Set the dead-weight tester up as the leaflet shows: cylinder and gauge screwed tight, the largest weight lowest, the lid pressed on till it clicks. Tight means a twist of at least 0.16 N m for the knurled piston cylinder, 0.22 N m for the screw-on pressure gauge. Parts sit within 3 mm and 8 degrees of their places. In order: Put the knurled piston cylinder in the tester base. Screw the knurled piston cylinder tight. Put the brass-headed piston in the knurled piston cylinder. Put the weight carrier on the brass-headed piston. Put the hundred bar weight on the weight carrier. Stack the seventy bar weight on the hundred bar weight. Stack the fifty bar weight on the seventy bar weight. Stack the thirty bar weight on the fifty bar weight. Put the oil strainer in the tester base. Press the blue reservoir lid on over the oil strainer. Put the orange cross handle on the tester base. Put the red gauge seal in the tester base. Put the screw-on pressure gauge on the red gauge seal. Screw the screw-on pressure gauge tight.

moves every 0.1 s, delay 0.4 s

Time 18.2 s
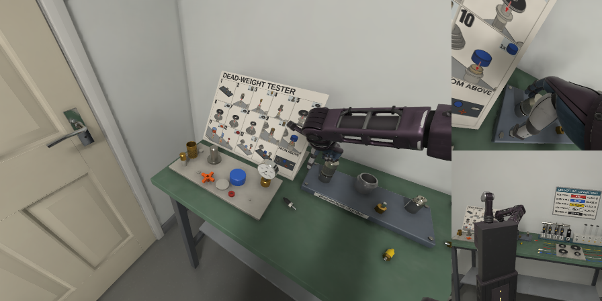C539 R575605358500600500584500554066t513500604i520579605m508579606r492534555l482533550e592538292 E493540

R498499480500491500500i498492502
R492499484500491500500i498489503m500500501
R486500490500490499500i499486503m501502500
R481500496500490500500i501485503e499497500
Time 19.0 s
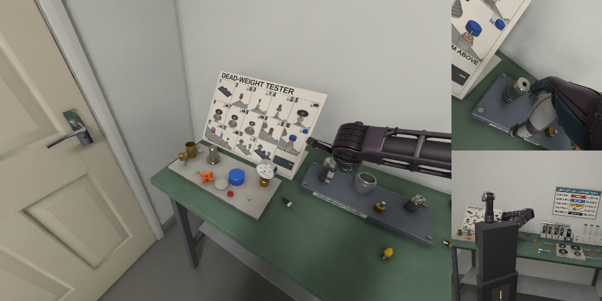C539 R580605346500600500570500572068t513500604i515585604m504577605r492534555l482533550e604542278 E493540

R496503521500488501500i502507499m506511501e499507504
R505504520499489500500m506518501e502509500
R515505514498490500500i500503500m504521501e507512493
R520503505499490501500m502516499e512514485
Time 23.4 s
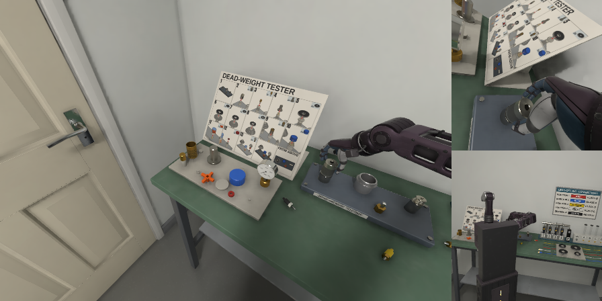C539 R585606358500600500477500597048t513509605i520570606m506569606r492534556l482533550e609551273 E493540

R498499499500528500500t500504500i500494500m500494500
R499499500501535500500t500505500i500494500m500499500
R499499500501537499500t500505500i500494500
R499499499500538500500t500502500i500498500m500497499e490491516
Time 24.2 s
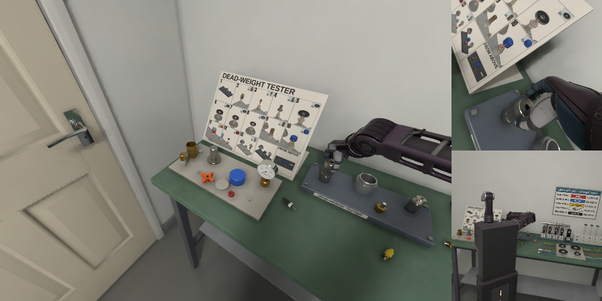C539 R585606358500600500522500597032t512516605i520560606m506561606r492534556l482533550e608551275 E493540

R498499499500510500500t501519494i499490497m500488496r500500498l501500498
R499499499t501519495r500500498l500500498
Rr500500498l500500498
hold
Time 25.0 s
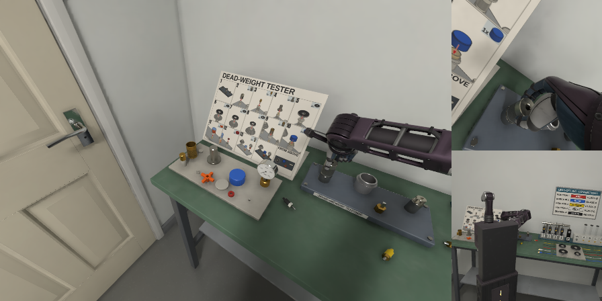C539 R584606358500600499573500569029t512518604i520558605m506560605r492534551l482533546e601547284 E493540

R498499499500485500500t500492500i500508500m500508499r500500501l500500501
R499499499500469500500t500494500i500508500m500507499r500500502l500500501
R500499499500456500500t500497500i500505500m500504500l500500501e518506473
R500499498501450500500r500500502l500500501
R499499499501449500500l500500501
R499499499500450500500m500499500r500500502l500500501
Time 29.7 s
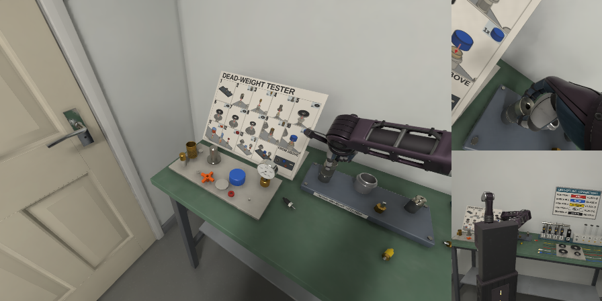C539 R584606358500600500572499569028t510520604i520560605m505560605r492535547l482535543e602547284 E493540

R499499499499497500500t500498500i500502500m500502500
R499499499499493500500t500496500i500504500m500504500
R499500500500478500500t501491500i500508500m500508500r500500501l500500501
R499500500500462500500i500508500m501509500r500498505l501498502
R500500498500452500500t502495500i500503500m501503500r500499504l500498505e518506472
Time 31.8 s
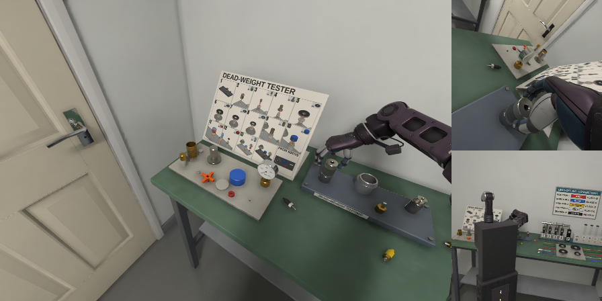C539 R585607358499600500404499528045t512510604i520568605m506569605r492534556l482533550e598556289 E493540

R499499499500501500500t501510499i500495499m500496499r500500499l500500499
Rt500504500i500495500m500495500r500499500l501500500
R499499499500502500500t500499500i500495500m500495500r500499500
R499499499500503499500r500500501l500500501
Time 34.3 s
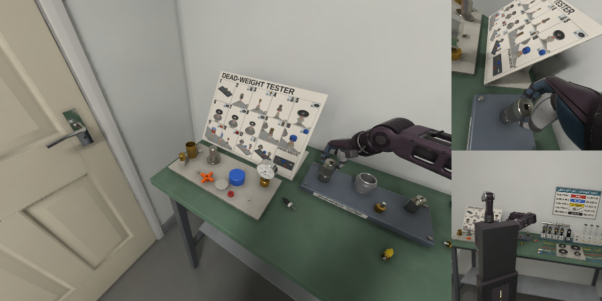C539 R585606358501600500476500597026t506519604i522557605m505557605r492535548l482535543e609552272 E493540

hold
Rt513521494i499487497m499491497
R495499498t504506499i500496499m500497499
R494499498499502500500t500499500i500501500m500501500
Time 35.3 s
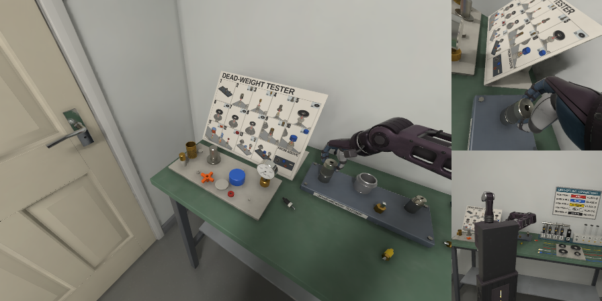C539 R584606358501600500478500597033t507515604i519561606m505560605r491535547l482535543e609552273 E493540

Rt501502501l500500501
Rr500501503l500500501
R498499499t500501500m500499500r500500502l501500501
R498498499l501500501
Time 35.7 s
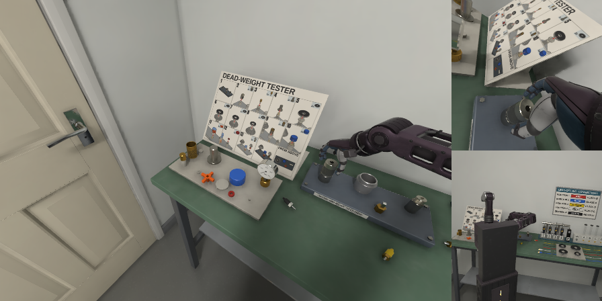C539 R584606358501600500478500597058t512504604i519573606m505575605r491534551l482533546e609552273 E493540

R499495499r500500501l500500501
R499491499l500500501
R499485499l500500501
R496478499t500504500i500496500m500495500l501500502
R486469502500499500500
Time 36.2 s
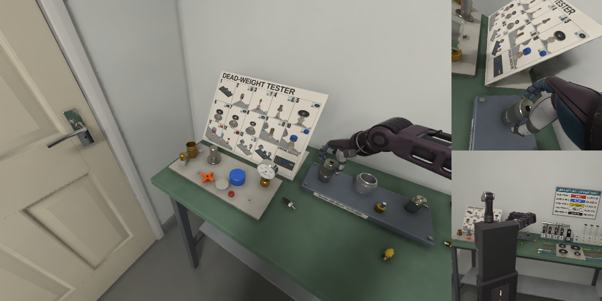C539 R584606358501600500478500597055t512506605i520573606m505573605r491533555l482533548e609552273 E493540

R472464504i500496500m500495500
R456470508500498500500t500503500i500496500m500495500
R446480510500498500500t500504500i500496500e483482524
R440490511500497500500m500498500e479482527
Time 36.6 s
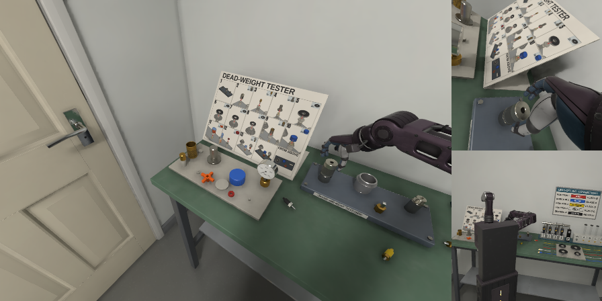C539 R584601358501600500478500597053t512506605i520572606m505572605r491534555l482533549e609551272 E493540

R438495511500497500500t500501500
R439499510500497500500t501509499i500495499m500495499r500500499l500500499
R440499509500497500500t500501500i500499500m500499500r501500500l500499500
R440499508m500501500r501500500
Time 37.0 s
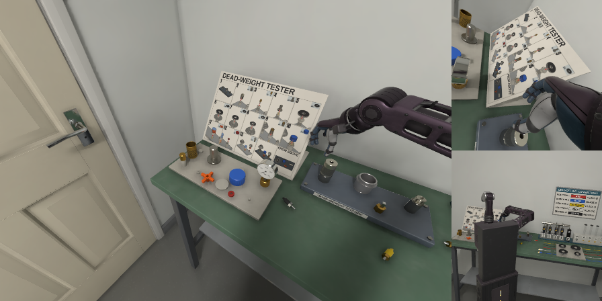C539 R570590361501600500476500597043t513511605i519566606m505565605r491534556l482533550e605546279 E493540

R438500508500497500500t499497500r500500501e464490529
R437500509501497500500t500499500r499500500e460489528
R437500509501497500500l500501500e457492527
R438500509501497501500e456496525
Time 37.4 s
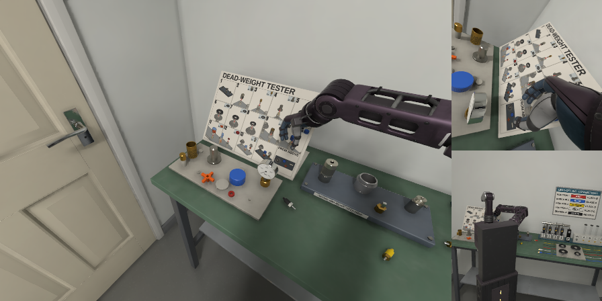C539 R547589365501600500472501596033t513517604i519563605m505562605r492534555l482533550e595540290 E493540

R439501509500497501500e454499523
R440503509500497500500e451501521
R440505509500497500500e449503518
R441508508501497500500
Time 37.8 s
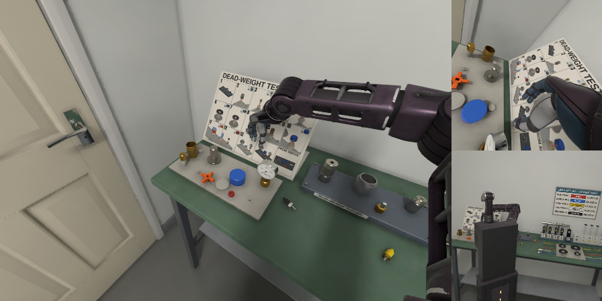C539 R523589369501600500468501595038t513514605i519564606m505565605r491534556l482532550e579536302 E493540

R441511509501497500500
R441514510501497500500
R442516510501497501500
R446516508501497501500
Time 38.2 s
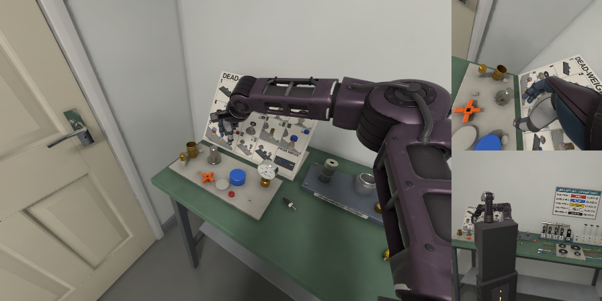C539 R500590373501600499465501594038t513514605i519564606m505565605r491534555l482533550e560537310 E493540

R453515506
R466516505501498500500
R478517503
R491513502
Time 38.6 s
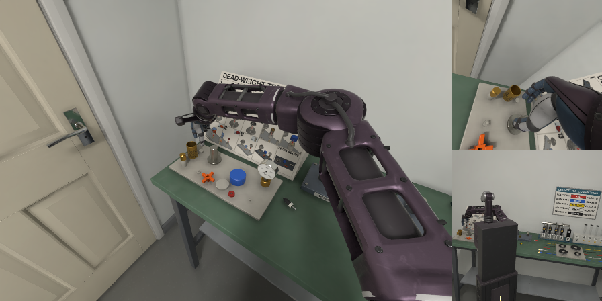C539 R477596377501600499461501592038t513514605i519564606m505565605r491534555l482533550e539543314 E493540

R498507500
hold
hold
hold
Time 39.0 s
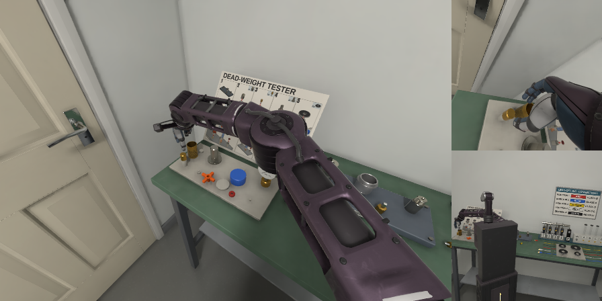C539 R463602379501600499458501591038t513514605i519564606m505565605r491534555l482533550e523551313 E493540

hold
hold
hold
R501500499
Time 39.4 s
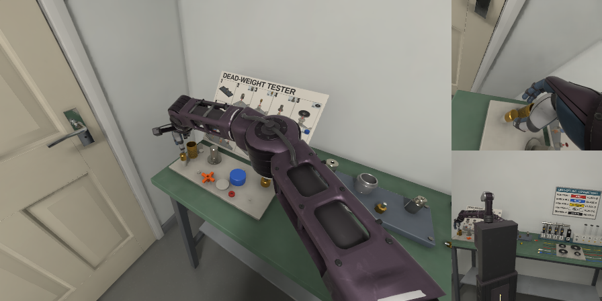C539 R462604379500600500458500591038t513514605i519564606m505565605r491534555l482533550e522553313 E493540

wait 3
R501511497
R501522496
R501526496
R500519498
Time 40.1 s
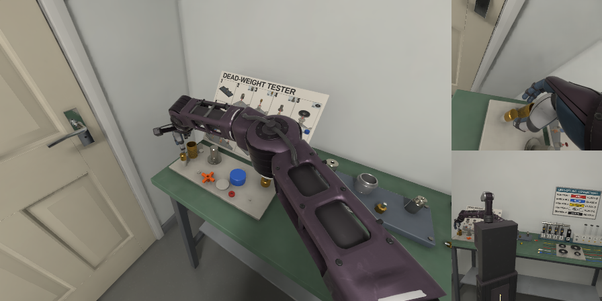C539 R463604379500600500458500591038t513514605i519564606m505565605r491534555l482533550e522553313 E493540

R500511499
hold
hold
Rt500506500i500493500m500495500
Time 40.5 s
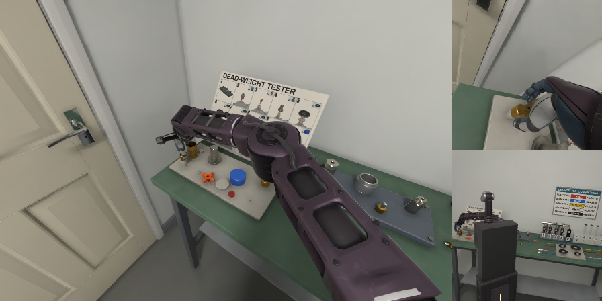C539 R463612378500600500458500591038t513514605i519564606m505565605r491534555l482533550e523556314 E493540

Rt500512500i500487500m500488500
Rt500512500i500487500
Rt500510500i500493500m500490500
Rt500499499i500498499m500495500
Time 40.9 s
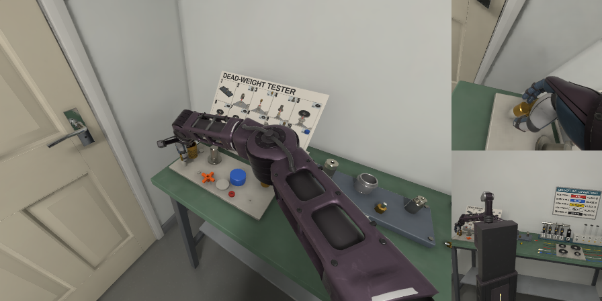C539 R463614378501600500458500591038t513514605i519564606m505565605r491534555l482533550e523558314 E493540

Rt500504498i500495498m500500499
Rt501511497i499493498m500498498r500500498l500500499
Rt501514496m500498498l501500498
Rt502512497i499494498m500497499r500500497
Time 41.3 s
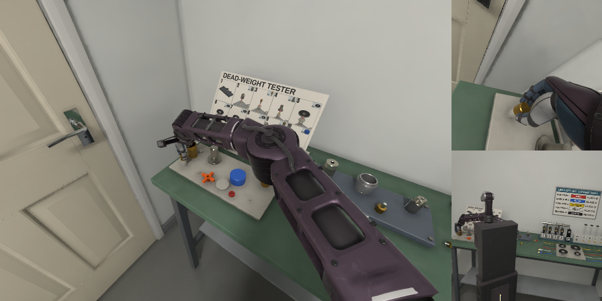C539 R463614378500600500458500591017t513523605i520553606m505553606r491534555l482533550e523558314 E493540

Ri499493498m500496499l501500498
Ri499492497r500500498l500500498
Rt502511497r500500498l500500498
hold
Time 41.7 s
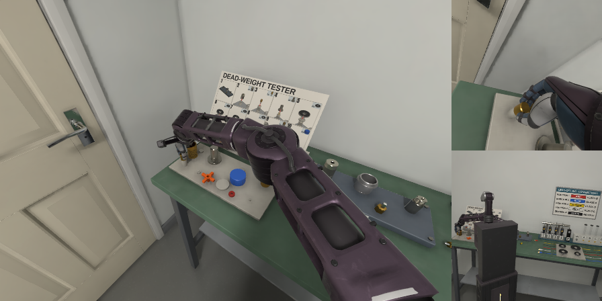C539 R463614378500600500458500591016t512524604i520552606m505553605r491534554l482533549e523558314 E493540

Rr500500498l500501498
hold
Rr500501498l500501498
R500496498
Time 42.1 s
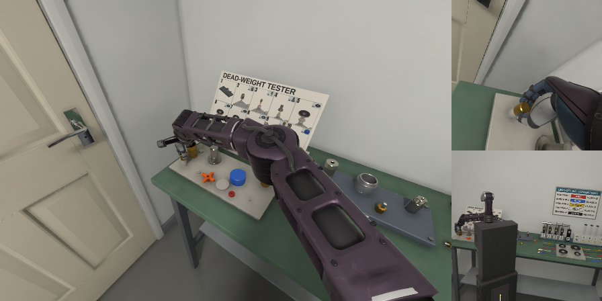C539 R463614378500600500458500591015t512524604i521552605m505553605r491534551l482533546e523558314 E493540

R500491498
R500482499t503511497m500496498r500501498l500501499
R500472499
R508466497t503512497i498492498
R522464494t502514496i498491498m499495498r500501499
R537467492500501500500t502515496i498490497
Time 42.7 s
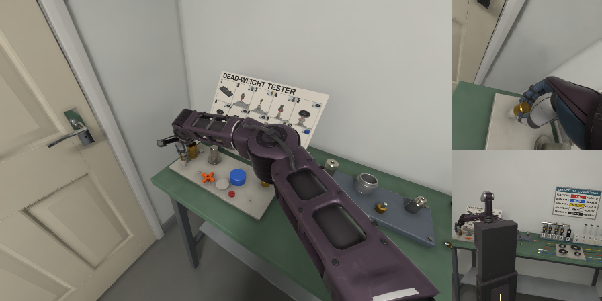C539 R463613378500600500458500591015t512524604i521552605m505553605r492534549l482534544e523557314 E493540

R548470491500502500500
R553473491500503500500e554476496
R555474491500503500500
R555477490499503500500
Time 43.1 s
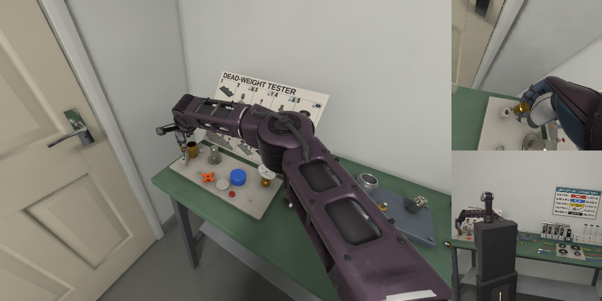C539 R467601378501600500458500591015t513524604i520552606m505552605r492535547l481535543e529550314 E493540

R556481490499503500500
R558486490499503499500
R560491490499503499500e549495481
R561495489499504499500e548497478
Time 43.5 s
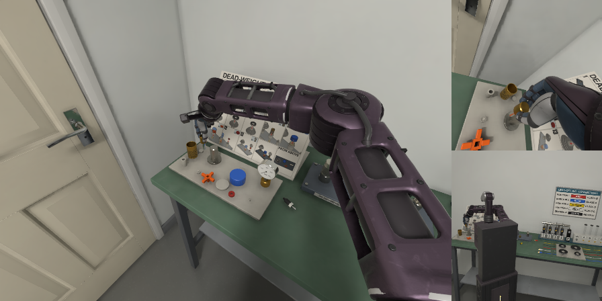C539 R486590375500600501461499592015t513525604i520552606m505552604r492536547l481535543e549541313 E493540

R560497489500504500500e546500476
R559499489500504500500
R559499489500504500500
R559500488499504499500
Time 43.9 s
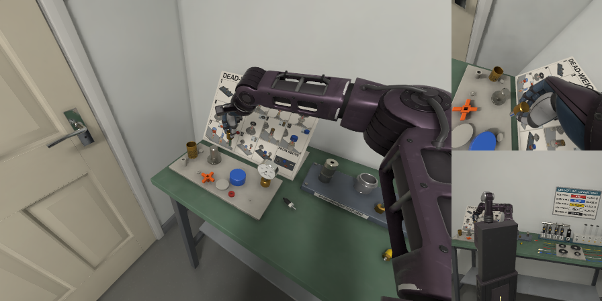C539 R508585371501600500465500594015t513525604i520552606m505552604r492536547l481535543e569538307 E493540

R558499487499503499500
R557499487499503500500
R557500488500504500500e529509470
R557501489500504500500e526507469
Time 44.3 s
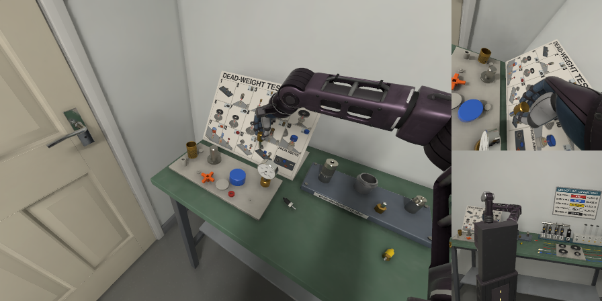C539 R532584367500600501470499596015t513525604i520552606m505552604r492536547l481535543e587539297 E493540

R559500490500504499500
R557500490500504499500
R552501490500504499500
R542505491500503500500
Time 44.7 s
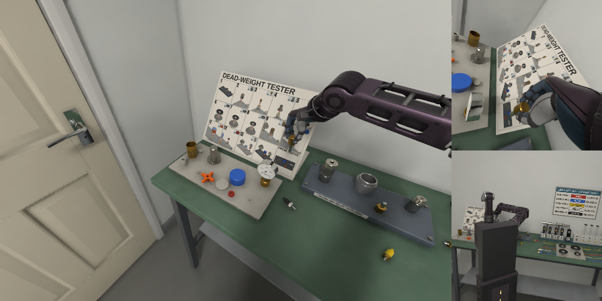C539 R554585363500600500475500597015t513525604i520552606m505552604r492536547l481535543e599543286 E493540

R530509494500503500500
R517510497
R507507499
R501503499
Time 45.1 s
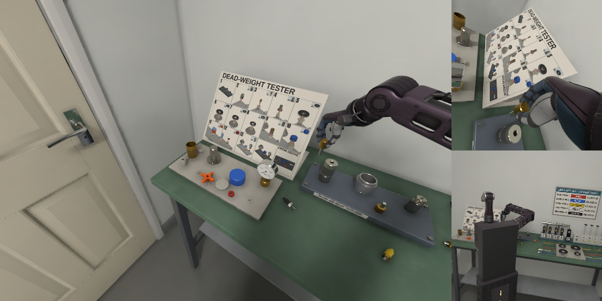C539 R576585359501600500480500598015t513525604i520552606m505552604r492536547l481535543e607547276 E493540

hold
Rt501515495i498489496
hold
hold
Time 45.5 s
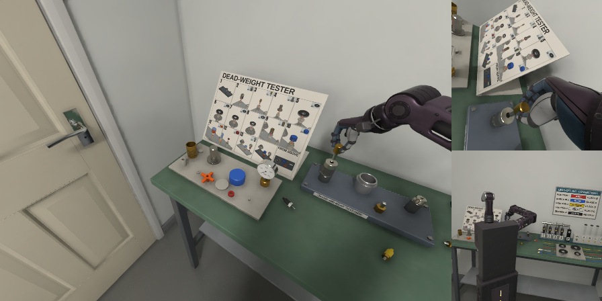C539 R585589358500600500483500598015t513525604i520552606m505552604r492536547l481535543e609550272 E493540

hold
hold
R498499499
hold
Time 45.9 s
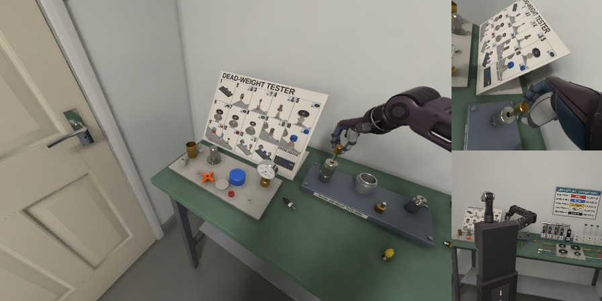C539 R585589358501600500483500598015t512525604i521552606m505552605r492536547l481535543e610550272 E493540

R498499500
hold
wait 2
R499500498500500501500
R499501498501500502500
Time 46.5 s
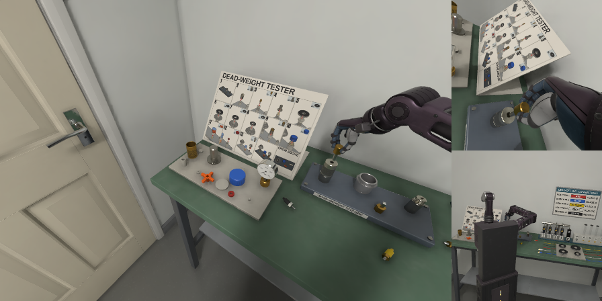C539 R585589358501600500483500598014t512525604i521551606m505552605r492536547l481535543e609550272 E493540

R499503498502500502500
R499504498t504515495m501496498
R500506498
R500506499
R499506499
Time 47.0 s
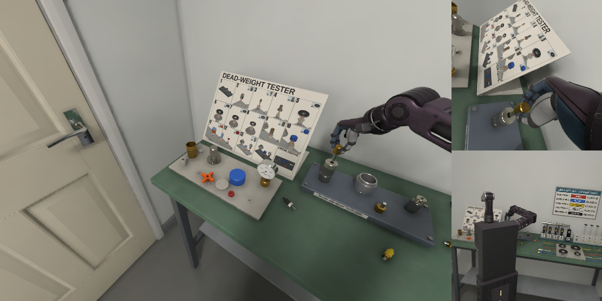C539 R585589358499600500483500598014t512525604i521551606m505552605r492536547l481535543e610550271 E493540

R499506500
R499506500
R499505500
R499505499
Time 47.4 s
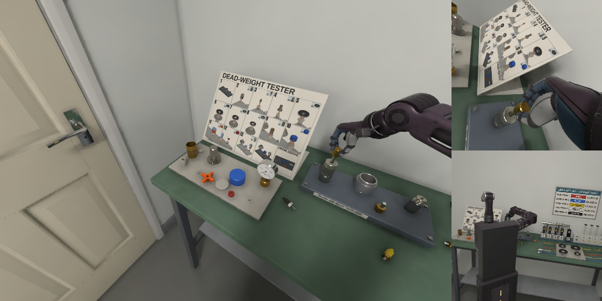C539 R585592357498600502483498598015t513524604i521551606m506552604r492536547l481535543e610551271 E493540

R499505499
R499506499
R499505499
R498505499
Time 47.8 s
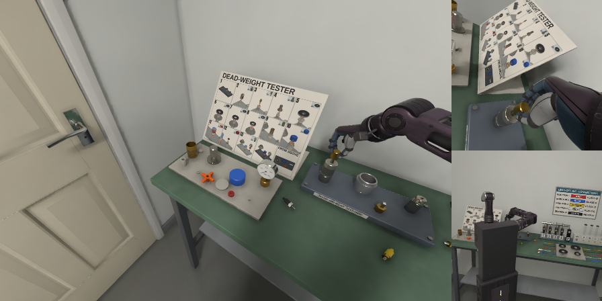C539 R585594358498600502483498598015t513524604i521552606m506552604r492536547l481535543e610552271 E493540

R498505499
R499505499
R499505500
R499503500
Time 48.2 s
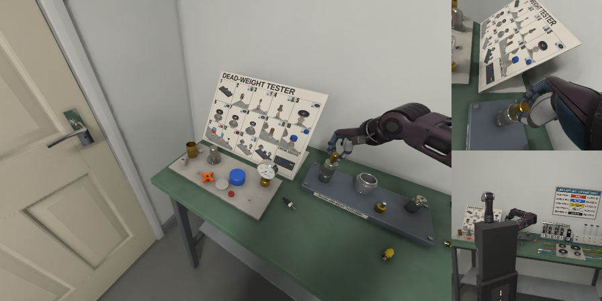C539 R585597358498600502483498598015t513524604i521552606m506552604r492536547l481535543e610552271 E493540

hold
R499499499
hold
hold
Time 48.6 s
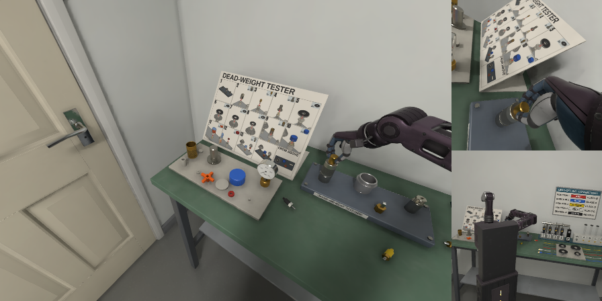C539 R585599358498600502483498598015t513524604i521552606m506552604r492536547l481535543e610553271 E493540

hold
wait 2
Rt502509498i498493498m500498500
Rt500502500i500499500m500499500
Rt500498500i500502500m500502500
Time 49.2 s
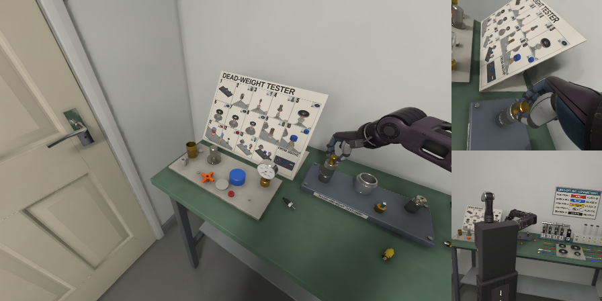C539 R585599358498600502483498598015t513524604i521551606m506552604r492536547l481535543e610553271 E493540

Rt500496500i500504500m500504500
Rt500493500i500510500m500508500r500499501l500499501
Rt500490500i499513499m500511500l500500502
R500499500t500494500i499509499m500508500r500500504l500499503
Ri499503500r500499504l501498505
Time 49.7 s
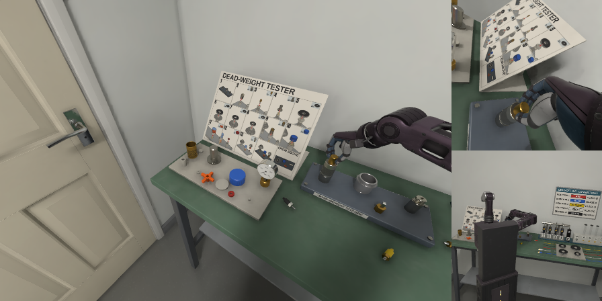C539 R585599358498600502483498598018t513523605i521553606m506554605r492536547l481535543e610553271 E493540

Rr500499506
Ri500499500l500500502
Rr500500503l500500501
Rr500500502l500500501
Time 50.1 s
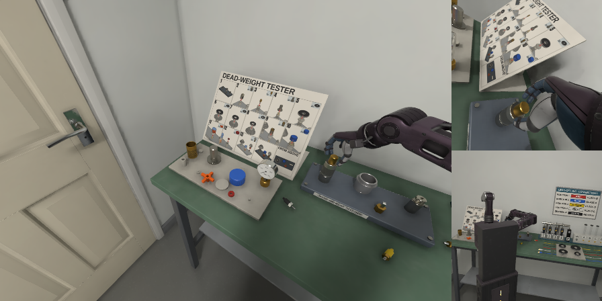C539 R585599358498600502483498598038t513514604i520565605m506564605r492535549l481534545e610553271 E493540

R499498499
R499495499
R499491499
R498487499l501500501
R493482501t500496500i500504500m499504500
